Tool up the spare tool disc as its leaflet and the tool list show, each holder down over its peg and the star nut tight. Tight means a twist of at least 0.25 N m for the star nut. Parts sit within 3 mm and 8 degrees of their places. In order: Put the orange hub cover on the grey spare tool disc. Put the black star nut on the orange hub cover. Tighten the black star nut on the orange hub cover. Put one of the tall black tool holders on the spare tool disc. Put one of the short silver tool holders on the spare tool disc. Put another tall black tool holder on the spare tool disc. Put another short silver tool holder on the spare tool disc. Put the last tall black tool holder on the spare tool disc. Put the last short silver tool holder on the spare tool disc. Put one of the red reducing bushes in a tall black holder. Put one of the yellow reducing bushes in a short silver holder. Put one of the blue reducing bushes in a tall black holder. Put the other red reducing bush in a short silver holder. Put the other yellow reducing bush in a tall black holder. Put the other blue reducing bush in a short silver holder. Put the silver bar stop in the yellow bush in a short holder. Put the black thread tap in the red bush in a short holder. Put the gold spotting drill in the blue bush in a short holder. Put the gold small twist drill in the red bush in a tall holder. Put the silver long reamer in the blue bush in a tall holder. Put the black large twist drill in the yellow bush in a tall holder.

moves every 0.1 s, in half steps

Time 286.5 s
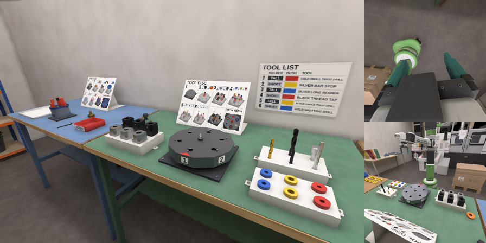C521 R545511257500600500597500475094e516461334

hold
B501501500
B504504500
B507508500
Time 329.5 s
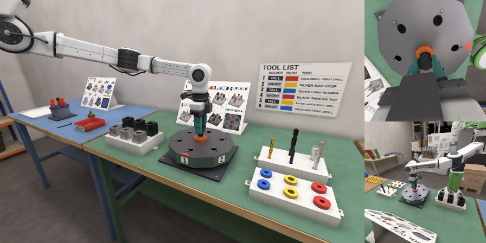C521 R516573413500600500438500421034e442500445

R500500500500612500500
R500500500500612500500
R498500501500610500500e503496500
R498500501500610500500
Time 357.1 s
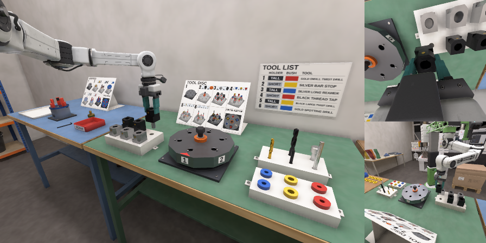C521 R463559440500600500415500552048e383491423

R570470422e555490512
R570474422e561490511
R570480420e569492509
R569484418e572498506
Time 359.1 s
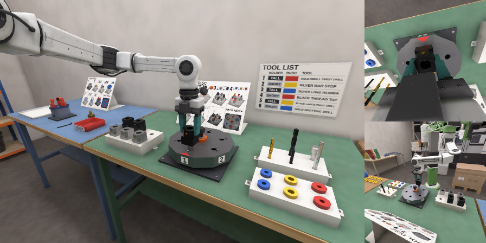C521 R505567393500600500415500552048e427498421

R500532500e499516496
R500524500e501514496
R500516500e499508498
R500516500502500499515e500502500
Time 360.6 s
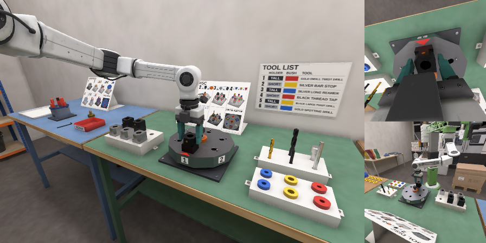C521 R505574393500600500415500552063e428502420

R498476501
R496452501
R484444508
R466452521
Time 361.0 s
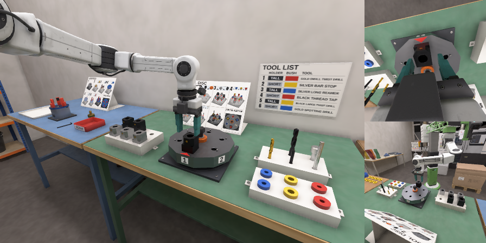C521 R502565395500600501415500552063e426498422

R443468536
R423484547
R412494552e400490512
R412502552e398490506
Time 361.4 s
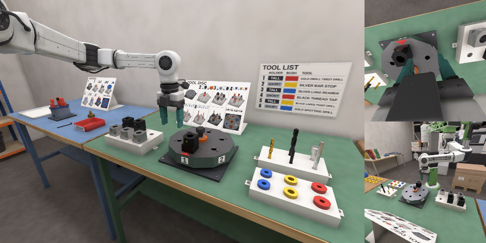C521 R485561405500600500415500552063e408495425

R413508554e403490501
R413512554
R412512552
R412514552
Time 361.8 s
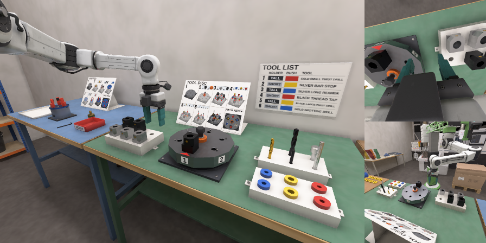C521 R466564416500600500415500552063e387494423

R415522553
R418528550
R427534544e434504476
R439538537e451504480
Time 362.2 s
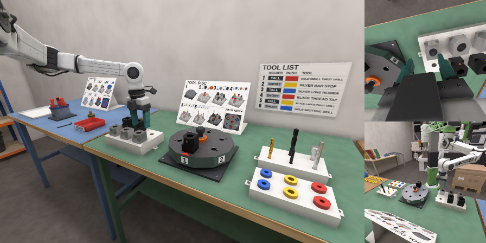C521 R449571427500600500415500552063e370495418

R462538522
R484532510
R495520503500500500500
hold
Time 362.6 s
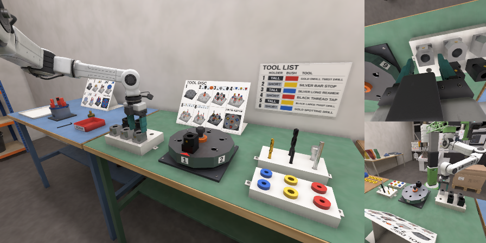C521 R446577429500600500415500552063e367498416

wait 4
R502498499
hold
hold
hold
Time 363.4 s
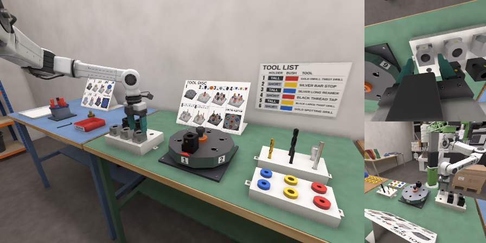C521 R446576429500600500415500552063e367497416

R500516500
R499532498
R499536498
R499528498
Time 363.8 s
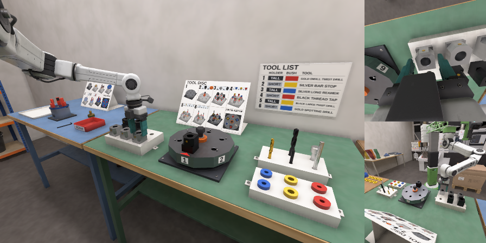C521 R446582429500600500415500552063e367501415

R500516500
hold
hold
R501498498500500500460
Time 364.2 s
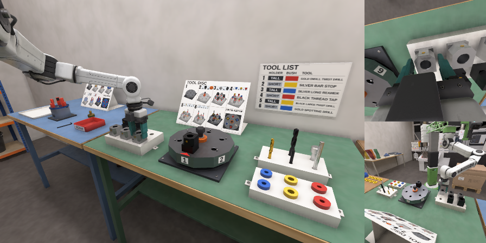C521 R446584429500600500415500552063e368502415

R499498498500500500460
R500500500500500500460
hold
R500500500500500500460
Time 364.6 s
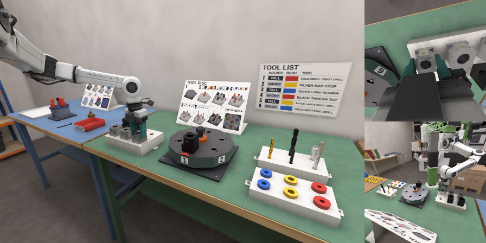C521 R446584429500600500415500552048e368502415

R500498500500500500460
R500498500500500500490
R500498500500500500490
R500494500500500500490
R502474499
R502448499
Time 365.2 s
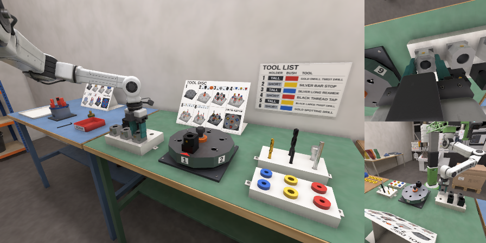C521 R446583429500600500415500552048e368501415

R502428499
R503418497500498500500
R524420490500490500500e514460515
R548430479500482500500e539466523
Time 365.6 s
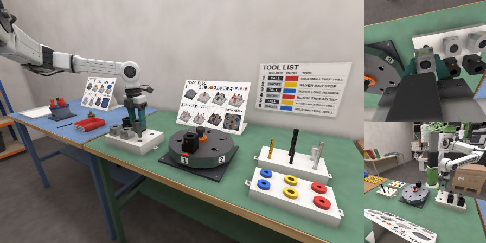C521 R448567428500600500413500549048e367493417

R572444467500476500500e561478527
R585452461500470500500e576488528
R593456459500466500500e590490526
R594460457500464500500e597490522
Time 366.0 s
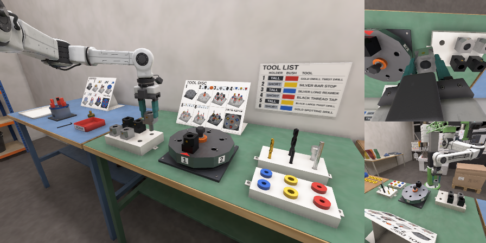C521 R465557420500600500404500529048e383490423

R596464456500466500500e600490517
R596468456502466499500e600494511
R596470456502464499500e600496505
R596472456499464498500e601494498
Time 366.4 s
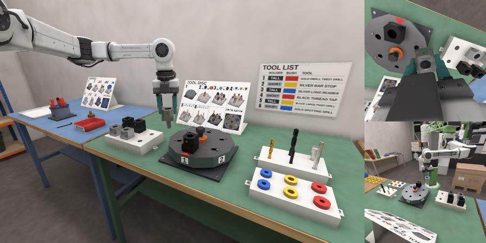C521 R486551411500600500400500503048e405489426

R598476456499464498500e599494493
R598480456500464500500e604496485
R598490456500464500500e604496479
R598500456502464499500e600502472
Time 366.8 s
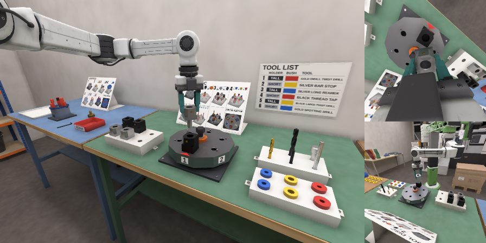C521 R508548401499600500403499476048e428488423

R592516457502466499500e591508468
R583534462500470500500e582518464
R561556474499478498500e558530468
R539566484501486498500e537536474
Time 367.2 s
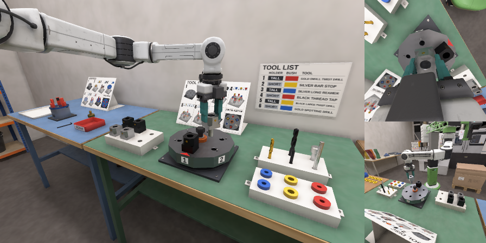C521 R525556393500600500411500455048e446493415

R517558494e517528485
R504540499500498500500
R498518501
hold
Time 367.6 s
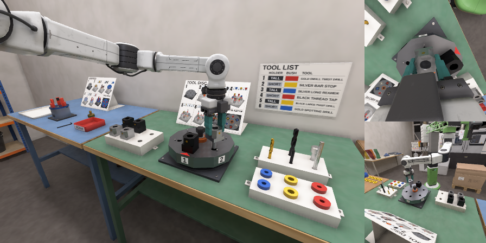C521 R528566392500600500412500452048e448498413

hold
hold
hold
R501502502
R501512502
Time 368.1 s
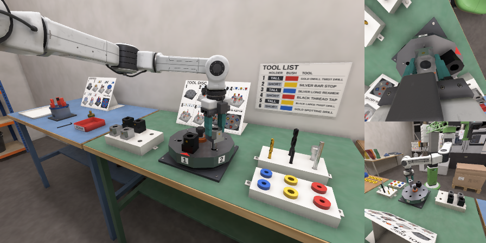C521 R528567393500600500412500452048e448498413

R500524500
R500530500
R500532500
R500526500
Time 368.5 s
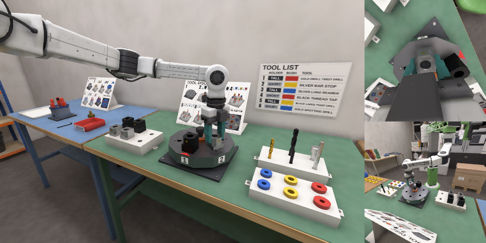C521 R528575392500600500412500452048e448502411

R500520500
R500518500500500500515
hold
R500504500
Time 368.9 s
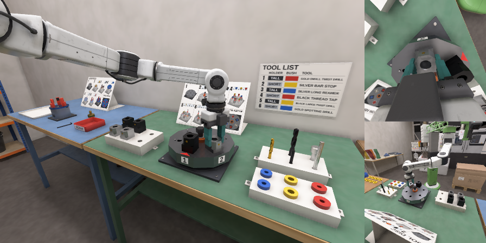C521 R528577392500600500412500452054e448504411

hold
hold
hold
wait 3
R500472500e500478506
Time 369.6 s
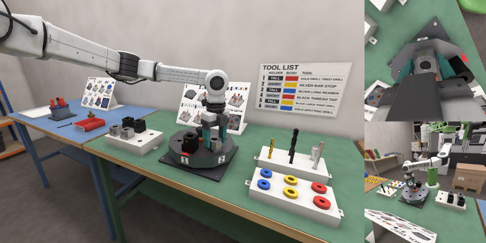C521 R528578392500600500412500452063e448505411

R497444503
R481432513500498500500
R463438526500494500504
R441448544500490500500
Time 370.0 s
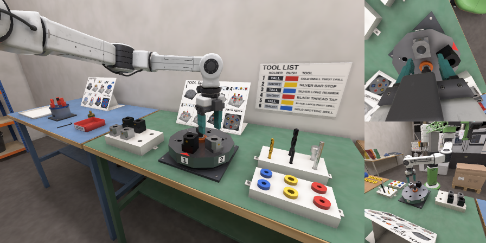C521 R522564397500600500414500450063e444498415

R425464555500488500500
R415478562500486500500e412484535
R413486564501484502500
R413492564499484502500
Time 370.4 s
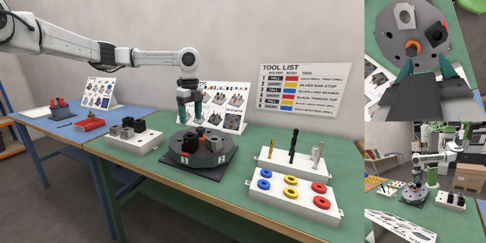C521 R504559410500600500420501440067e425495423

R413496564498486501500
R411500565500486500500
R411502565501486502500e408496505
R413504564501484502500e416492501
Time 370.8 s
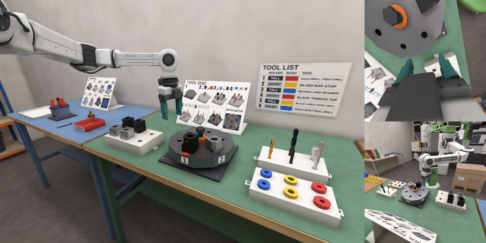C521 R485559424500600500427500432067e405495425

R413506564500484500500e418496497
R413508564500486500500
R413508564500486500500
R413510564500486500500
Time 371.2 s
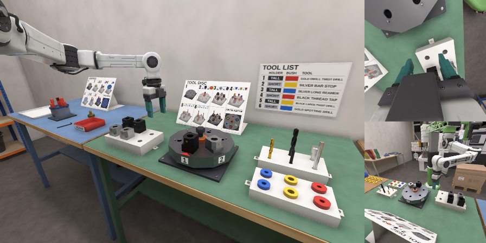C521 R466561438501600500435500424067e387495423

R413512564501484502500
R413516564501484502500e442498484
R415520562500486500500e448502483
R422526558500488500500e456508483
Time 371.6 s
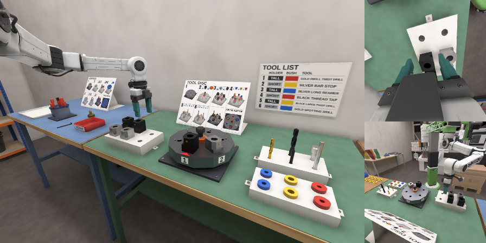C521 R447565452500600500444500417067e373496419

R434532548500488500500e469512485
R457534532
R477530516502496499500
R493518504
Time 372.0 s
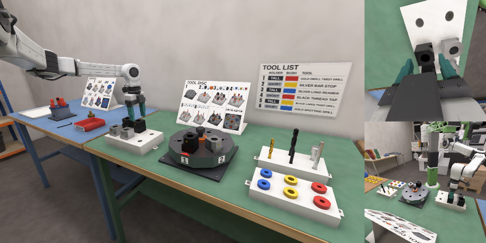C521 R439572458500600500448500415067e369499417

hold
R500500500
hold
hold
R502498499
hold
R502498499
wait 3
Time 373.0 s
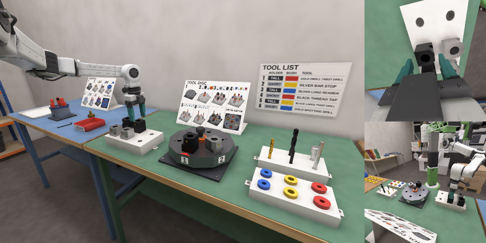C521 R439572458500600500448501415067e369499416

R500516500
R500534500
R502538499
R500530500500500500460
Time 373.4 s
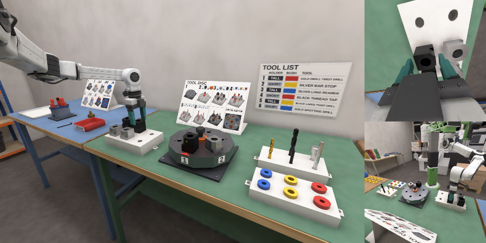C521 R439578458500600500448500415067e370503416

R498516501500500500460
R500504500500500500460
R500500500500500500460
R500500500500500500460
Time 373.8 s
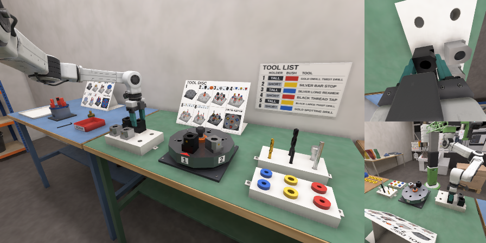C521 R439580458500600500448500415052e370504416

R500500500500500500490
R500496500500500500490
R500474500500500500490
R500450500
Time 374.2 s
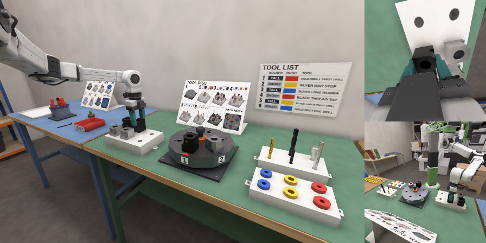C521 R439578458500600500448500415052e370503416

R502426499e490456509
R504414499500498500500
R520416491500488500500
R542426481500476500500
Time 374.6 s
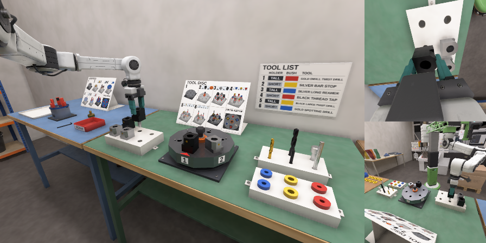C521 R442562457500600500453500412052e369495418

R567438470500464500500
R581448462500452500500e551480522
R590458458500446500500e564484523
R592462457500446500500e570486521
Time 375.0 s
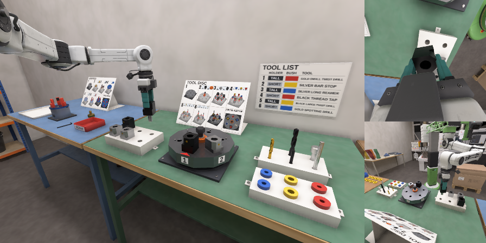C521 R460553449500600500488500401052e379491422

R594468457500446500500e575494518
R594472457500444500500e578494515
R596474456502442499500e584494511
R594476455502442499500e583494507
